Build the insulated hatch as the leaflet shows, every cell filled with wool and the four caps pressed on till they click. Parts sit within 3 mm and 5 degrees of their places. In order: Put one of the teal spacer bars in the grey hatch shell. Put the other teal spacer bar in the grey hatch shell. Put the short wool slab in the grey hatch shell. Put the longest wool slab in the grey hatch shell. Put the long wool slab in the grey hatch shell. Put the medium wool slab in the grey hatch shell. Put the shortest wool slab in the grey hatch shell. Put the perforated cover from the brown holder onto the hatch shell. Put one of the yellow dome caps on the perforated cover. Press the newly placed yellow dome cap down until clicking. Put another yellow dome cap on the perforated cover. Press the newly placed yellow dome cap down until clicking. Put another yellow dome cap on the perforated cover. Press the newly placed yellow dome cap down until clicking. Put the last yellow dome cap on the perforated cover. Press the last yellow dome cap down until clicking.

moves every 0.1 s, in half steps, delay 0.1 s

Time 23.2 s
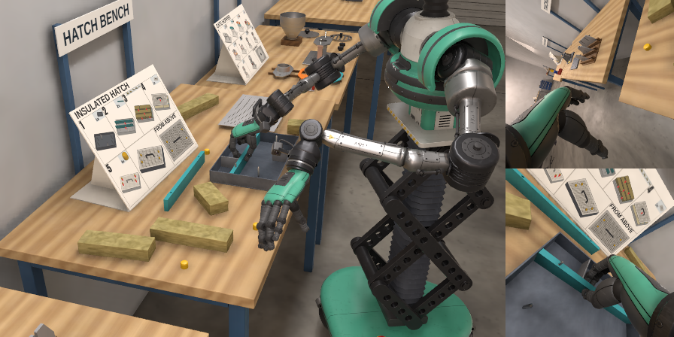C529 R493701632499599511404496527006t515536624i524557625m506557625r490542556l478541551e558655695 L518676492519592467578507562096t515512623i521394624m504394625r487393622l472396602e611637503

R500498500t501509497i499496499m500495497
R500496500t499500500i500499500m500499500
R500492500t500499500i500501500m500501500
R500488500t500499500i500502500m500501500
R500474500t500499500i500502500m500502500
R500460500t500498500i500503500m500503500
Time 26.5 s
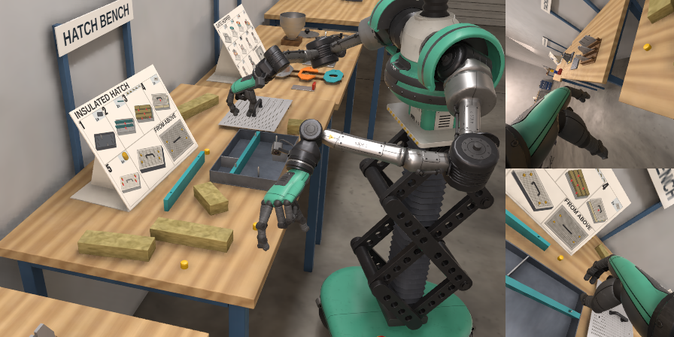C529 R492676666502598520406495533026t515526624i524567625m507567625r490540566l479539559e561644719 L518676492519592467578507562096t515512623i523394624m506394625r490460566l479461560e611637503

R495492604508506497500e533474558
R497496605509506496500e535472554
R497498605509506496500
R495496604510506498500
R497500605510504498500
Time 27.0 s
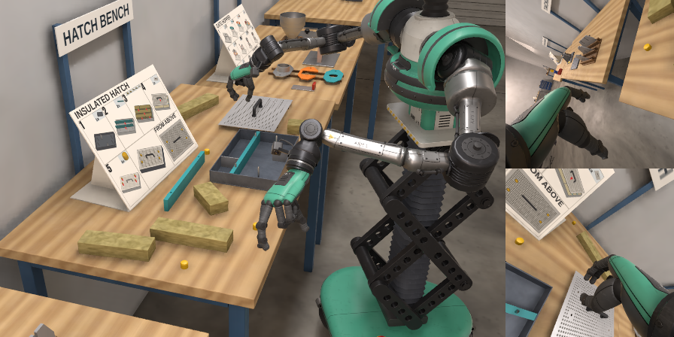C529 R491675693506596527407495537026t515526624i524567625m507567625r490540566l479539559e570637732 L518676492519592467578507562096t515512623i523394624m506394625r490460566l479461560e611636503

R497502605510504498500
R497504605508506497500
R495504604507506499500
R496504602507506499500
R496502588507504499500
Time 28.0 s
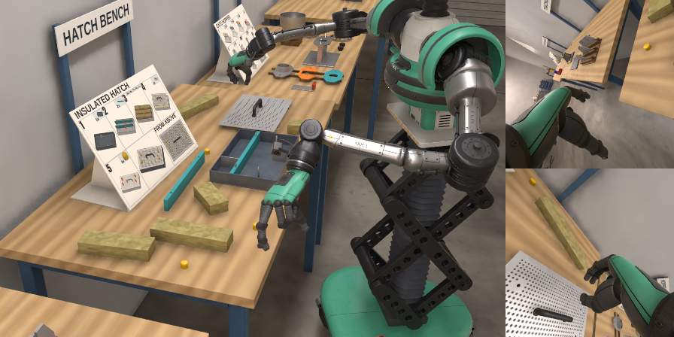C529 R490675730510593537410493542026t515526624i524567625m507567625r490540566l479539559e582627744 L518676492519592467578507562096t515512623i523394624m506394625r490460566l479461560e611637503

B502498497
R500500500 B510491489
B519482479
B527475470
B531471465
B531470465
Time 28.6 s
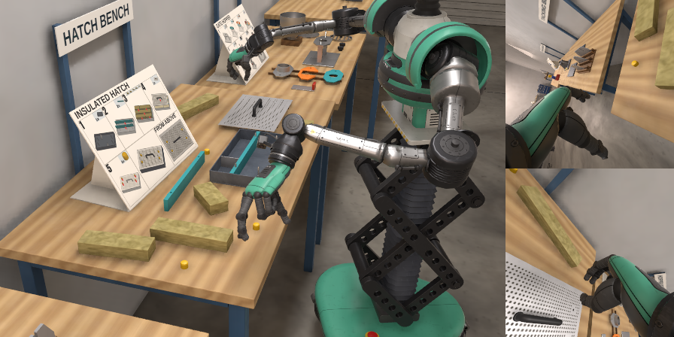C529 R488675745512592536413493548026t515526624i524567625m507567625r490540566l479539559e581627755 L500676506516593466582507557096t515512623i523394624m506394625r490460566l479461560e591636513

B527474469
B519482478
B510491489
hold
hold
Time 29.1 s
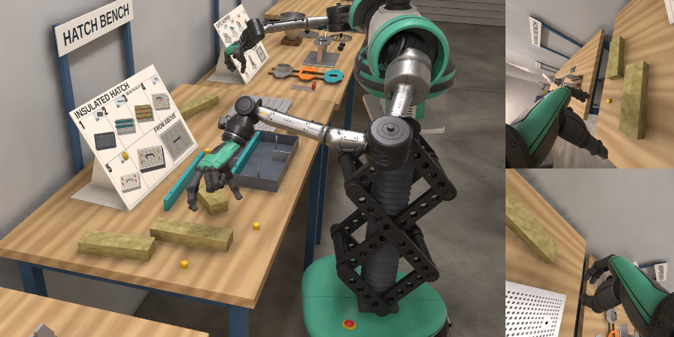C529 R486676765515593534417493555026t515526624i524567625m507567625r490540566l479539559e580627765 L480676526514592464586507550096t515512623i523394624m506394625r490460566l479461560e574637523

hold
hold
hold
hold
hold
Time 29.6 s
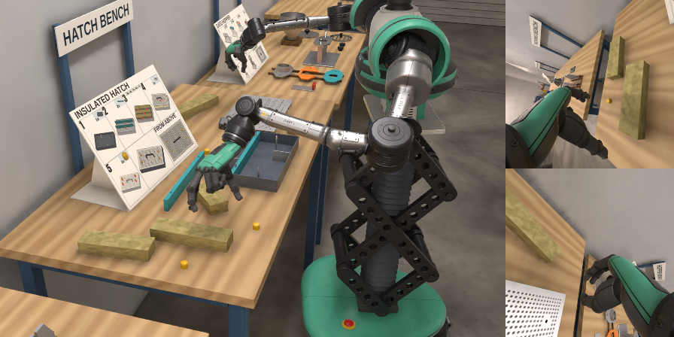C529 R486676765515593535417493555026t515526624i524567625m507567625r490540566l479539559e580627765 L480676525514592464586507550096t515512623i523394624m506394625r490460566l479461560e574637523

hold
L494498524503508499500t500495501i500508501m500505500
L484496552504516500500t500490501i500514501m500511500
L474494579505522498500t500488501i501514500m500512500
L471494593507526499500t500487500i501511500m500512500
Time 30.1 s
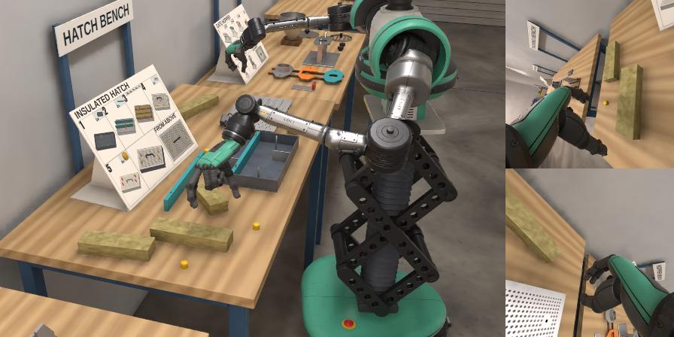C529 R487676765515593535417493555026t515526624i524567625m507567625r490540566l479539559e580627765 L478676532511593465590506544085t515504624i523406625m506402625r490460566l479461560e571639525

L469494601507530499500t500488500i500512500m500512500
L469496601509530500500t500488500i500513500m500512500
L468500599510530498500t500487500i500512500m500512500
L468502599510530498500t500489500i500512500m500512500
L466506599507530499500t500490500i500505500m500512500
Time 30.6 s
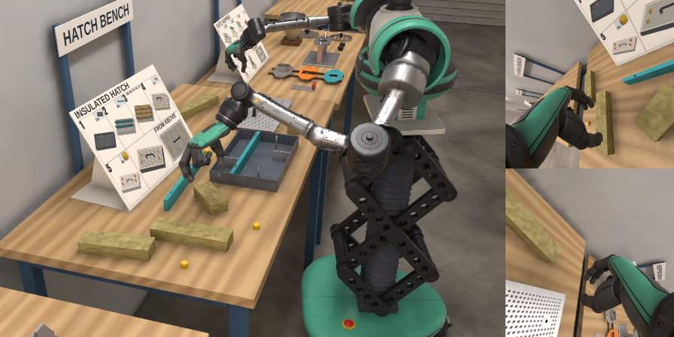C529 R487676765515593535417493555026t515526624i524567625m507567625r490540566l479539559e580627765 L469675558504595470598502520046t515485624i524426625m506421625r490460566l479461560e562645534

L466508599507530499500t500491500i500505500m500505500
L467512598509528500500t500497500m500505500e462512541
L467514598509528500500t500497500
L468516596509528500500t500497499i500502499m500503499
L468518596510528498500t501490498i499505499m500505498r500499498l500500498
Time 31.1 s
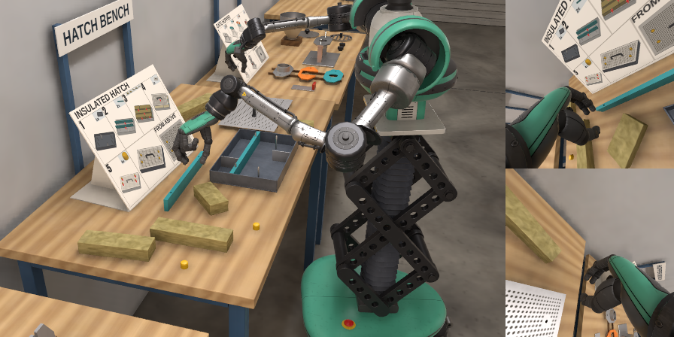C529 R487676765515593535417493555026t515526624i524567625m507567625r490540566l479539559e580627765 L460678584499597477600500494028t515476624i524432625m506432625r490460566l479461560e551649546

L469526590509526500500t500499500i500501500m500501500r500499500l500500499
L471534580506522501500t500496499i500502500m500502500r500500499l500500499
L481544553504516500500t499504501i500497501m500498501r500500501l500500501
L490548527
L498536508502502501500
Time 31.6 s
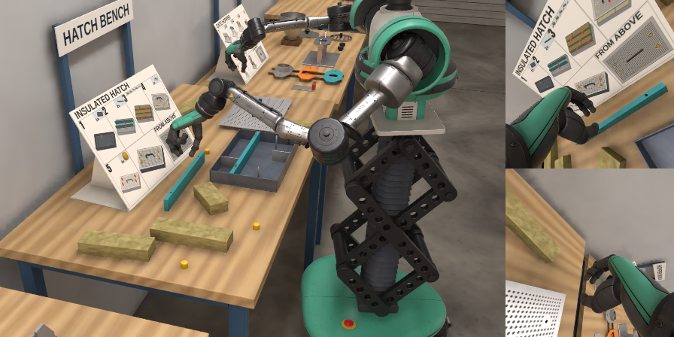C529 R486676765515593535417493555026t515526624i524567625m507567625r490540566l479539559e580627765 L453687603496598482597499475022t515472624i524434625m506434625r490460566l478461559e546652556

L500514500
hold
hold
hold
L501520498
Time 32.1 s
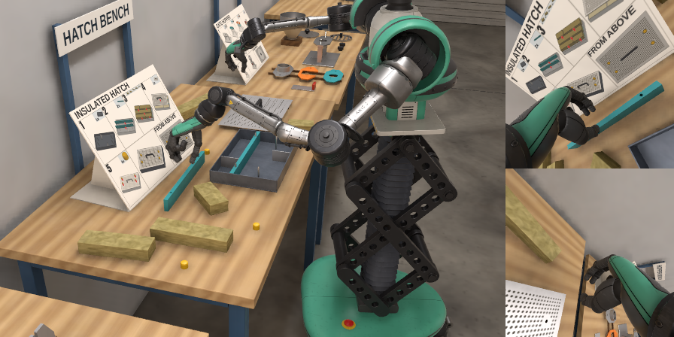C529 R487676765515593535417493555026t515526624i524567625m507567625r490540566l479539559e580627765 L453690604495598483597500475026t515474624i523433626m506433625r490460566l478461560e547653556

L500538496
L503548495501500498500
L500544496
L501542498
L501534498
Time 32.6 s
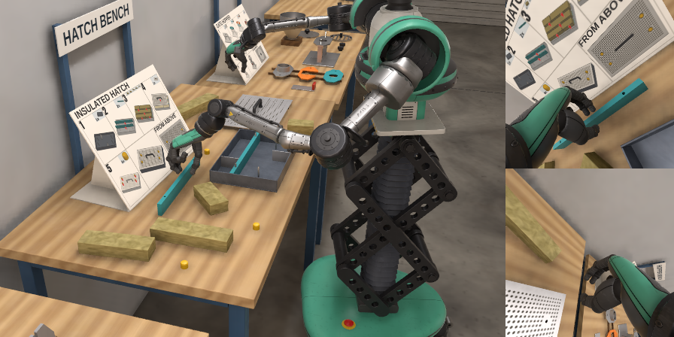C529 R486676765515593535417493555026t515526624i524567625m507567625r490540566l479539559e580627765 L453701603496599483597499475026t515474624i523432626m506433625r490460566l478461560e549656557

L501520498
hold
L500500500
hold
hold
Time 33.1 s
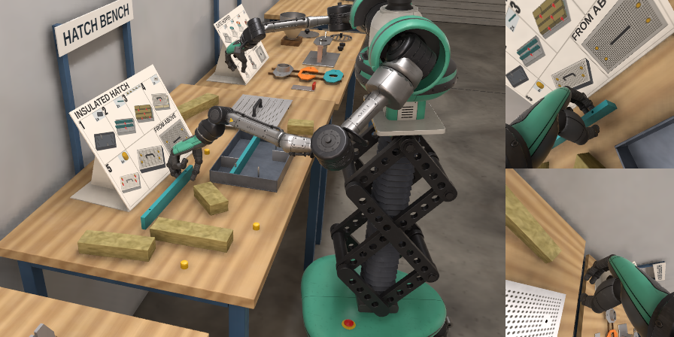C529 R486676765515593535417493555026t515526624i524567625m507567625r490540566l479539559e580627765 L453704603496599483597500475026t515474624i523432626m506433625r490460566l478461560e549656558

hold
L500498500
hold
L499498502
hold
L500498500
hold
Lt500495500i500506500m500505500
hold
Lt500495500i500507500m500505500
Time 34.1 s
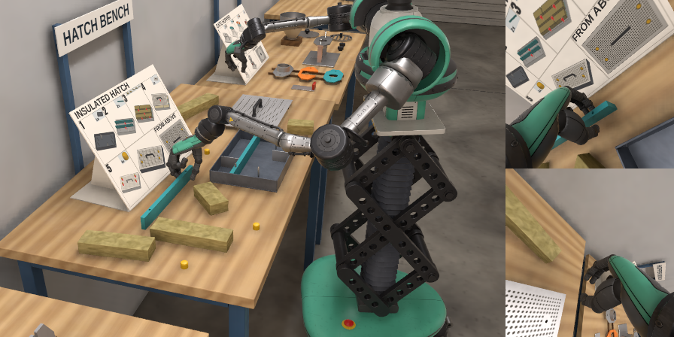C529 R487676765515593535417493555026t515526624i524567625m507567625r490540566l479539559e580627765 L453703603496599483597500475021t515471624i523436626m506435625r490460566l478461560e549656558

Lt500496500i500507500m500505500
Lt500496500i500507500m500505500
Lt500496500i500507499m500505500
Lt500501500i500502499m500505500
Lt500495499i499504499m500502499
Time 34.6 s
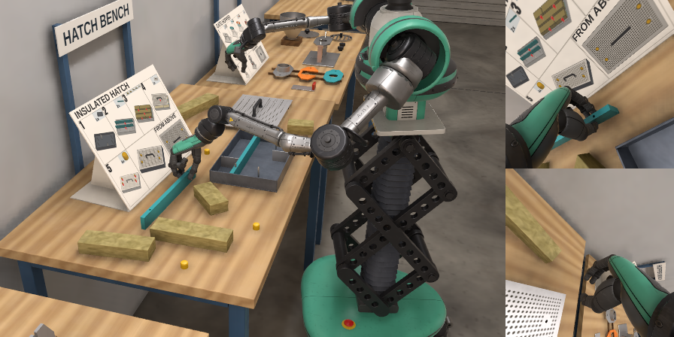C529 R487676765515593535417493555026t515526624i524567625m507567625r490540566l479539559e580627765 L453703603496599483597500475009t515467625i524444626m506442626r490460566l478461560e549656558

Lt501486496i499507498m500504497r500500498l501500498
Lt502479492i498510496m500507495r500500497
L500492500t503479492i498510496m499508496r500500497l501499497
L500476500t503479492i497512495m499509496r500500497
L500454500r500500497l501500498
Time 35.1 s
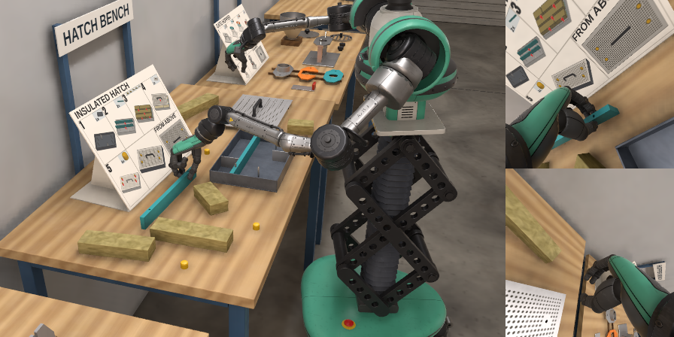C529 R486676765515593535417493555026t515526624i524567625m507567625r490540566l479539559e580627765 L453702603496599483597500475006t515465624i524445626m506442625r490460563l479460557e549656558

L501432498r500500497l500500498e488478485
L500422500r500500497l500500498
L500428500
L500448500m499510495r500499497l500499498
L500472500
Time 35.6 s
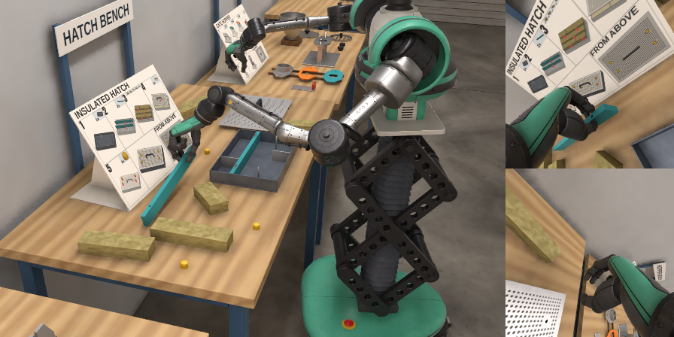C529 R486676765515593535417493555026t515526624i524567625m507567625r490540566l479539559e580627765 L453686603496599484597500475006t515465624i524445626m506443625r490460559l479460554e546651555

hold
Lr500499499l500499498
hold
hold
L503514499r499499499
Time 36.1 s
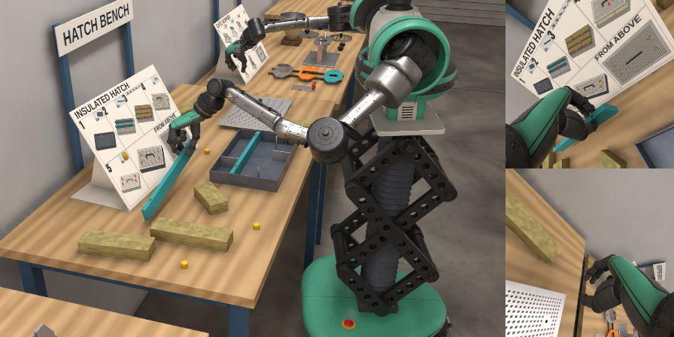C529 R486676765515593535417493555026t515526624i524567625m507567625r490540566l479539559e580627765 L453684603496599484597500475006t515465624i524445626m506443625r490458557l478458551e546651555

L504528500498500499500
L504538500
L502538501
L502540501
L502540501
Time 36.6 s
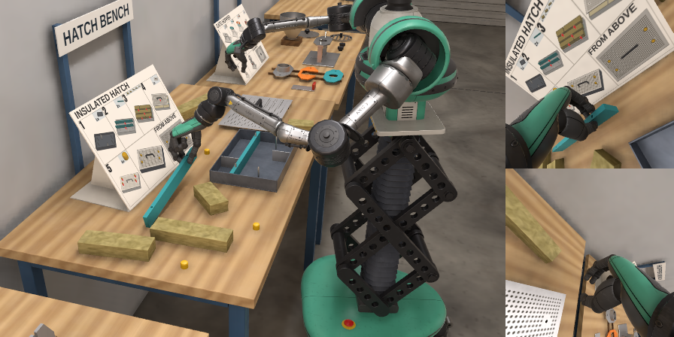C529 R486676765515593535417493555026t515526624i524567625m507567625r490540566l479539559e580627765 L453692603497599483597499475006t515465624i524445626m506443625r490457556l478458551e548653556

L501540498
L501538498
L503532499
L502524501
L500512500
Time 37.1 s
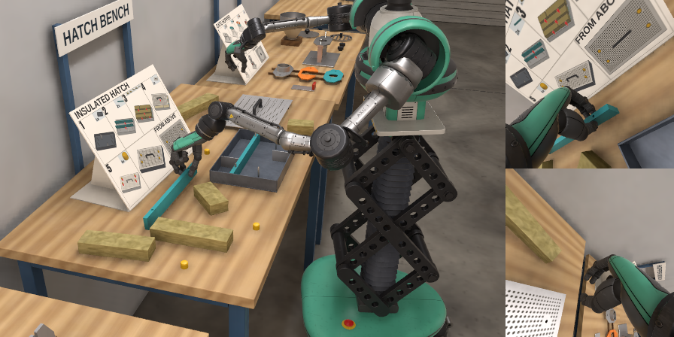C529 R486676765515593535417493555026t515526624i524567625m507567625r490540566l479539559e580627765 L454702602497598483597499475006t515466624i524445626m506443625r490457556l478458551e549656557

hold
hold
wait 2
Lt502489497i499506498m500504498
Lt501500500i500501500m500501500
Lt500501500i500499500m500499500
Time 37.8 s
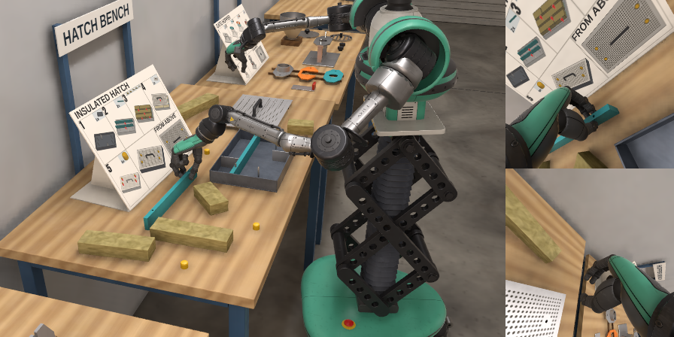C529 R486676765515593535417493555026t515526624i524567625m507567625r490540566l479539559e580627765 L454703602496598483597499475008t515467625i524445626m506443625r490457556l478458551e549656557

Lt500501500i500498500m500498500
Lt500501500i500498500m500497500
Lt500502500i500497500m500497500
Lt500507499i499489499m500492500r500500503l500501503
Lt500505499i499490499r500501504
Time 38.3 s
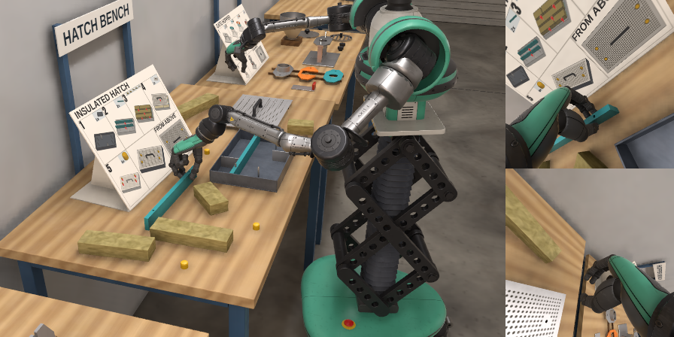C529 R487676765515593535417493555026t515526624i524567625m507567625r490540566l479539559e580627765 L454703602497598483597499475017t515471624i524439626m506438625r490458557l478459551e549656557

L500500500t500503500r501503504l501502506
Li500498500r500501505l500500503
L500498500r500501505l500500503
L500496500r500500504
L500492500l500500502
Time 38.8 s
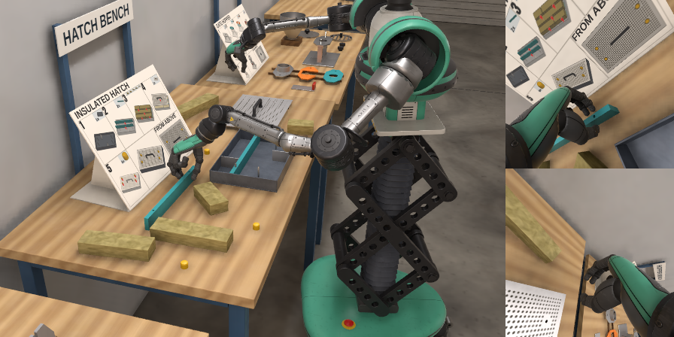C529 R486676765515593535417493555026t515526624i524567625m507567625r490540566l479539559e580627765 L453703602497598483597499475026t515474624i523432625m506433625r490460565l478460557e549656557

L500492500r500500501l501500501
L500480500m501500501r500500501l501500501
L501460498
L495446484500502500500l500501501
L489448460498504499500
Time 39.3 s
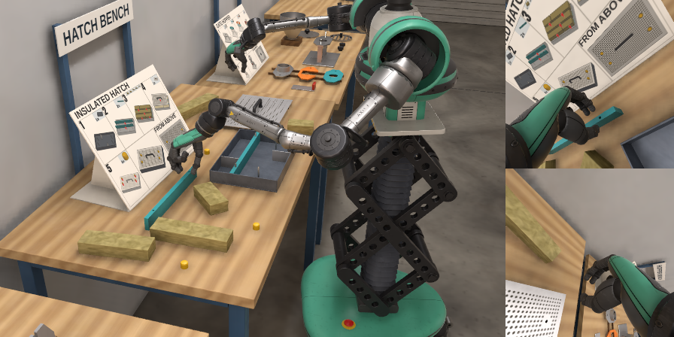C529 R486676765515593535417493555026t515526624i524567625m507567625r490540566l479539559e580627765 L453695601496598483597499474026t515474624i524432625m507433626r490460566l479460559e548654556

L482462436498506499500
L478480421500508500500
L477496420501508498500e506478467
L479502428500508500500e505480473
L485500451
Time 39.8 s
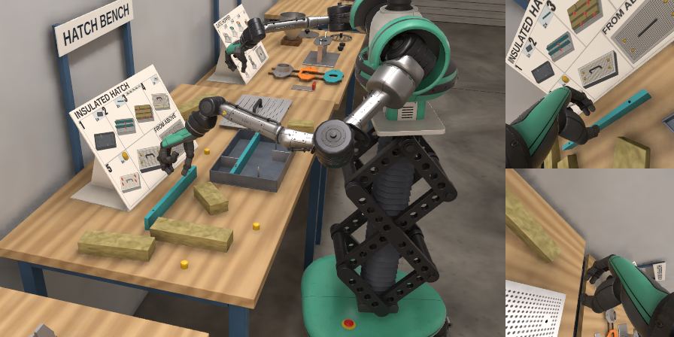C529 R486676765515593535417493555026t515526624i524567625m507567625r490540566l479539559e580627765 L448691583496598483595498468026t515474624i524432625m507433626r490460566l478461559e549649548

L494498477
hold
hold
hold
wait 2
L500518500
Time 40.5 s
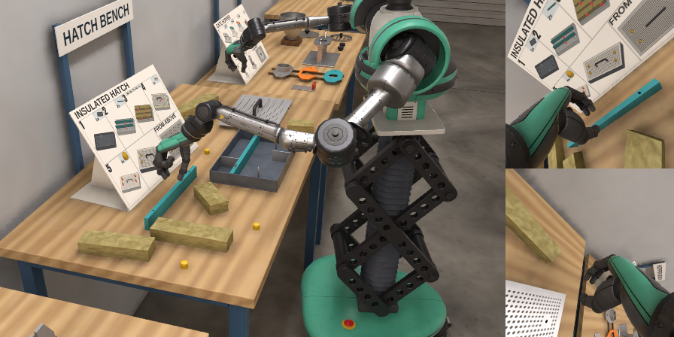C529 R486676765515593535417493555026t515526624i524567625m507567625r490540566l479539559e580627765 L447690580495598483594499467026t515474624i524432625m507433626r490460566l478461559e549648547

L498536499503500499500
L499546497
L499544497
L499542497
L499534497
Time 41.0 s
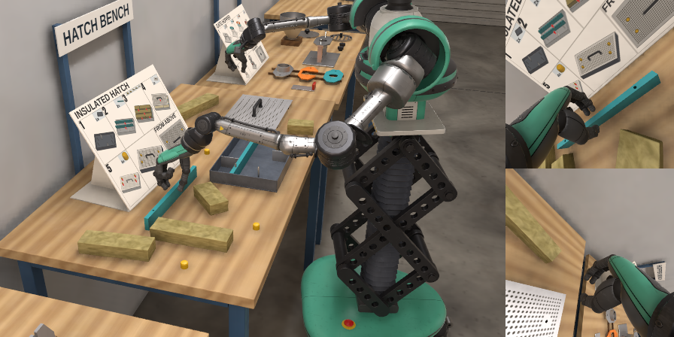C529 R486676765515593535417493555026t515526624i524567625m507567625r490540566l479539559e580627765 L447701580496599484594498467026t515474624i524432625m507433626r490460566l478461559e550651549

L501518498
L501506498
hold
hold
Lt500497500i500502500m500504500
Lt500495500i500504500m500506500
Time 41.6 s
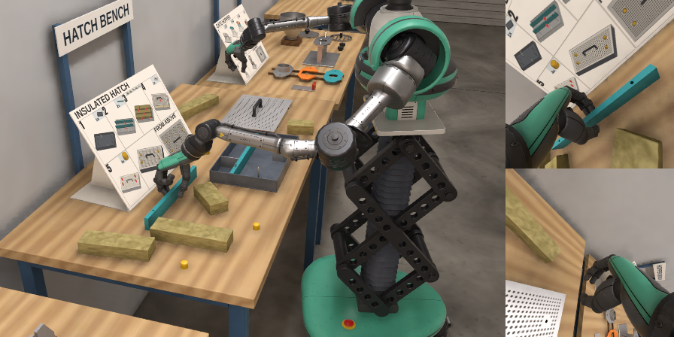C529 R487676765515593535417493555026t515526624i524567625m507567625r490540566l479539559e580627765 L447703579496599484594499467025t515473624i524433625m507434626r490460566l478461559e550651550

Lt500495500i500504500m500506499
Lt500495500i500504500m500506499
Lt500495500i500504500m500506500
Lt500495500i500504500
Lt500497500i500505500m499500500
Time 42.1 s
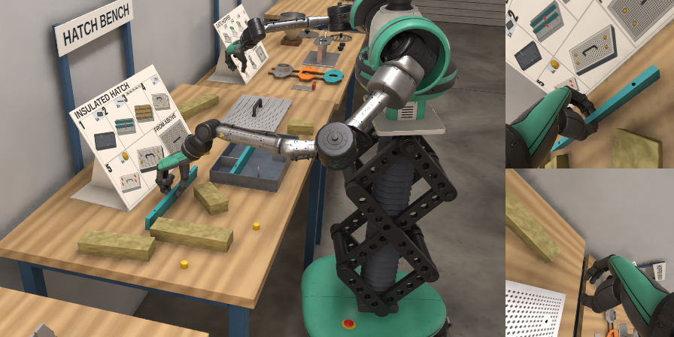C529 R487676765515593535417493555026t515526624i524567625m507567625r490540566l479539559e580627765 L447703579496599484594499467010t515466625i524439625m507442626r490460566l478461559e550651550

Lt500500499i500505500
L500498500i500505500m500500499
L500484500t501491498i499502499m500505498r500500499
L500466500t502482495i499504498m500508497r500500497l501500498
L500440500t502477492i498507496m499511495
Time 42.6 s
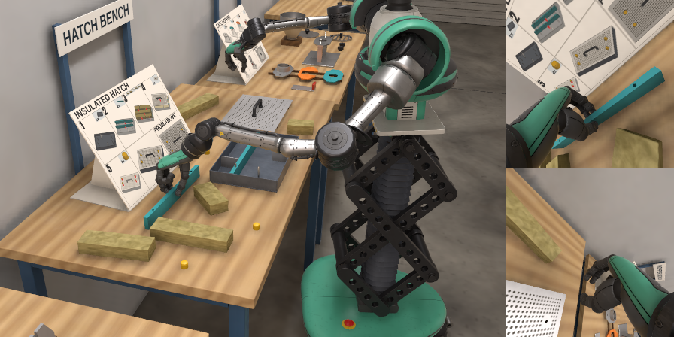C529 R486676765515593535417493555026t515526624i524567625m507567625r490540566l479539559e580627765 L447700579496599484594499467007t515464624i524442626m506442625r490460565l479461559e550651549

L500424500i498509496r500500497l501499497
L500422500t501481493i498510496r500500497
L500434500r500500497l501500498
L500460500r500500497l500500498
L500484500500500500500
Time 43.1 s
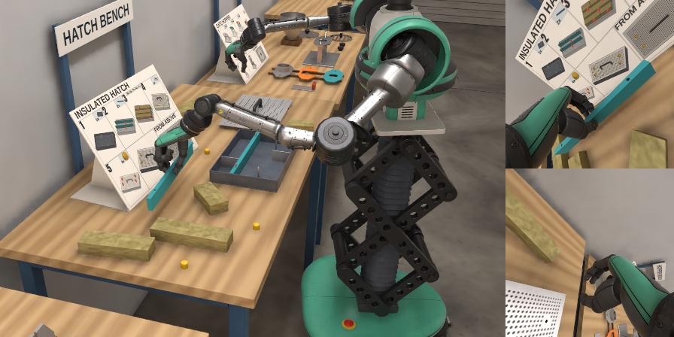C529 R486676765515593535417493555026t515526624i524567625m507567625r490540566l479539559e580627765 L447684579496599484594499467006t516463624i523442625m506443625r490460560l479460555e548646547

L500498500r500499497l500500498
hold
Ll500499498
Lr499499498
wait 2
L521494516t500481493r500498499l500499499
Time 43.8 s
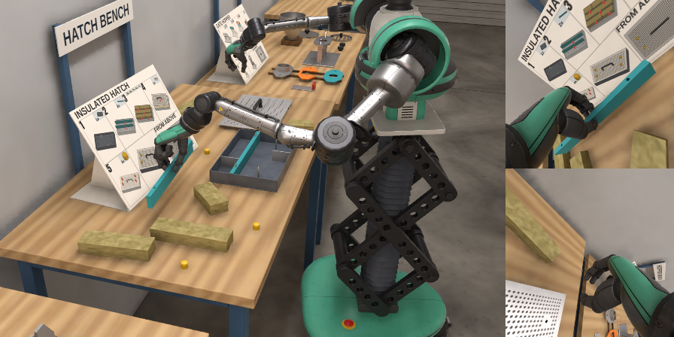C529 R486676765515593535417493555026t515526624i524567625m507567625r490540566l479539559e580627765 L447684579496599484595499467006t516463624i523442625m506443625r490459556l478459552e548646547

L543490534
L564486550499500502500
L575482560
L583482566497500501500e523506483
L583484566
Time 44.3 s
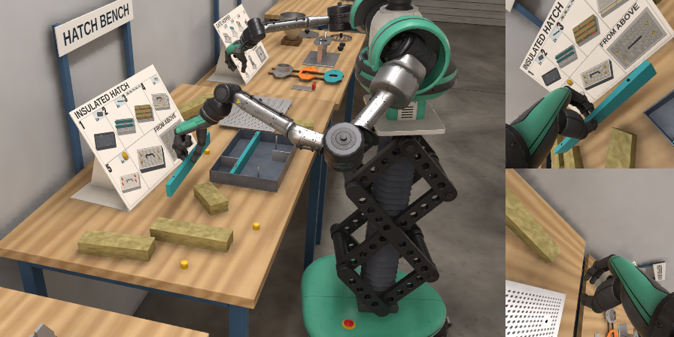C529 R487676765515593535417493555026t515526624i524567625m507567625r490540566l479539559e580627765 L462681592494598483595500467006t515463624i523442625m506443625r490457556l478458551e555649542

L583486566498502499500
L583490566
L583494566
L584498567498500499500
L584502567
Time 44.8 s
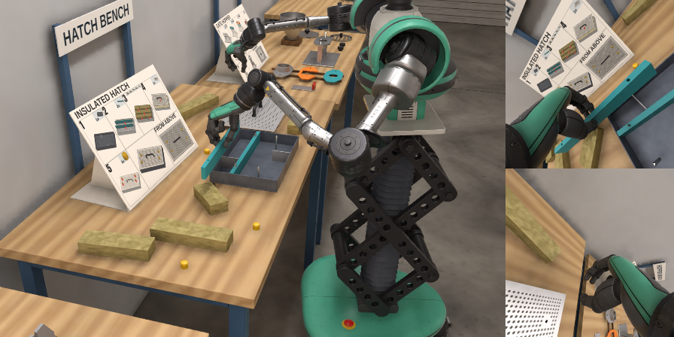C529 R486676765515593535417493555026t515526624i524567625m507567625r490540566l479539559e580627765 L483679609493598482594500467006t515463624i523442625m506443625r490457556l478458551e558653543

L582504568498500499500
L582508568498502499500
L582510568498502499500
L582512568496500498500
L577514563
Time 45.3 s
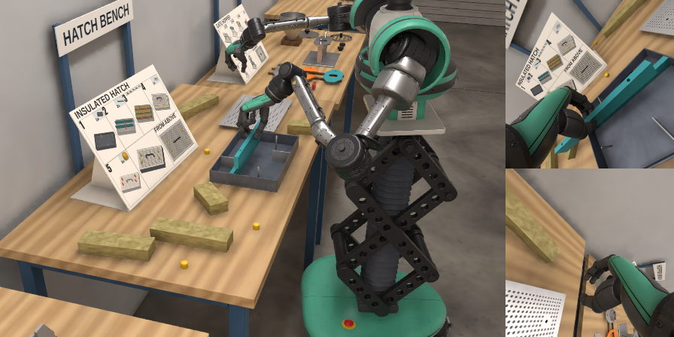C529 R486676765515593535417493555026t515526624i524567625m507567625r490540566l479539559e580627765 L505681627493598480594500466006t515463624i523442625m506443625r490457556l478458551e558660552

L558528549497500501500
L534538529
L514528512
hold
L501500498
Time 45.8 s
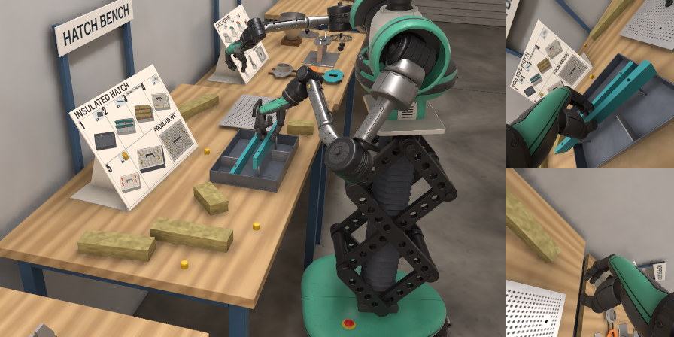C529 R486676765515593535417493555026t515526624i524567625m507567625r490540566l479539559e580627765 L513687634492597479594500466006t515463624i523442625m506443625r490457556l478458551e560664557

Lt500482493m500512494
hold
hold
hold
L499508502e496498498
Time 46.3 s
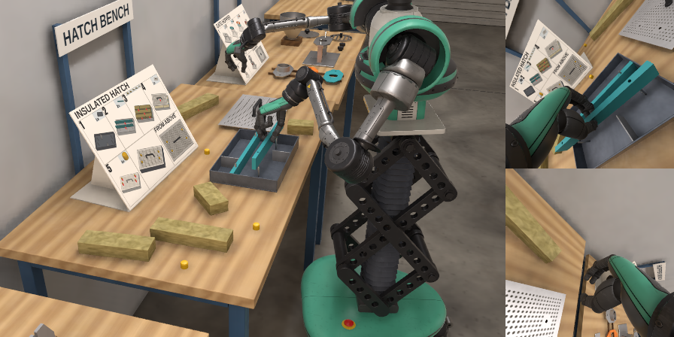C529 R487676765515593535417493555026t515526624i524567625m507567625r490540566l479539559e580627765 L513687634493597479594500466006t515464624i523442625m507443625r490457556l478458551e560664556

L500516504500498500500e499500502
L501516503500496500500
L501510503
hold
L499502502
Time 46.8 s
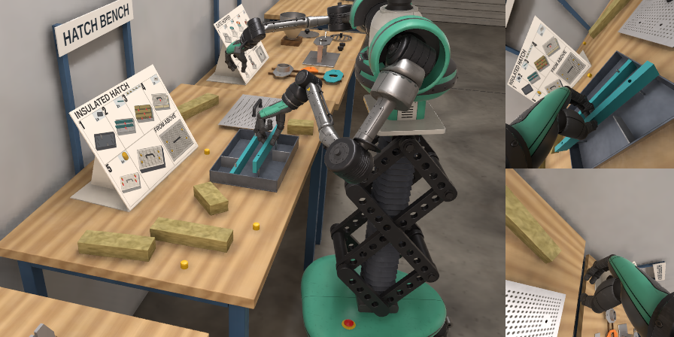C529 R487676765515593535417493555026t515526624i524567625m507567625r490540566l479539559e580627765 L513690634493597478595500468006t515464624i523442625m507443625r490457556l478458551e560665557

L500502500
L501504498
Lt500481493i499508497
L503504499
L500506500
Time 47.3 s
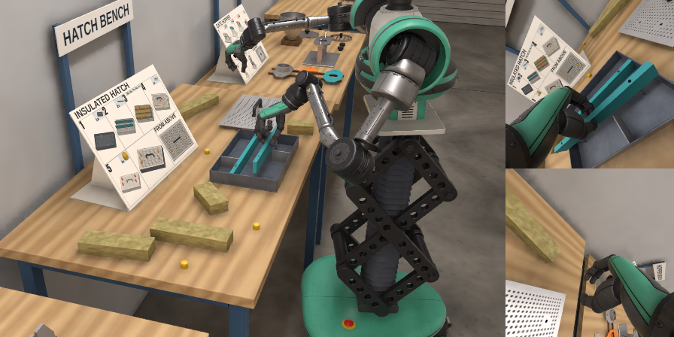C529 R487676765515593535417493555026t515526624i524567625m507567625r490540566l479539559e580627765 L513691634493597479595500468006t515464624i523442625m507443625r490457556l478458551e560665556

L500508500
hold
hold
hold
hold
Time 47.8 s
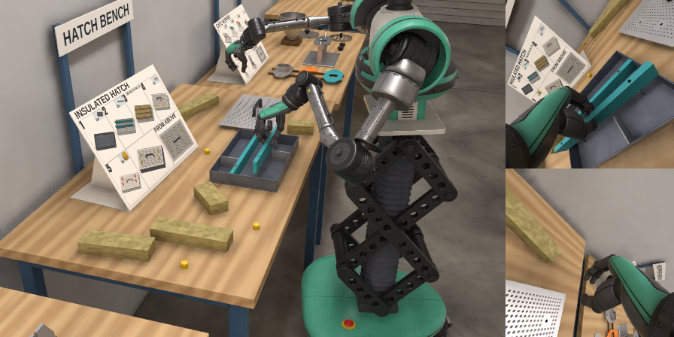C529 R487676765515593535417493555026t515526624i524567625m507567625r490540566l479539559e580627765 L513691634492597479595500468006t515464624i523443625m507443625r490457556l478458551e561665556

hold
L500494500
L500482500
L500480500
hold
hold
